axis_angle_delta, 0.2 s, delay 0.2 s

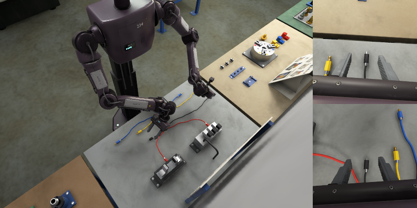R 438 -110 72, 9 -67 -74, -99 -14 0, 56. L 417 408 71, -3 70 -71, 100 4 0, 56. Base. Camera 839 -374 1209, -42 31 -85, 58 81 0

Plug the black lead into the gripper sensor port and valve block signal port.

right position: -0.3 0.1 -0.9; rotation: -0.02 0.02 -1.00 3.4
left position: -0.3 0.3 -0.8; rotation: -0.07 0.00 1.00 2.3
base: 0.0 0.0 0.0
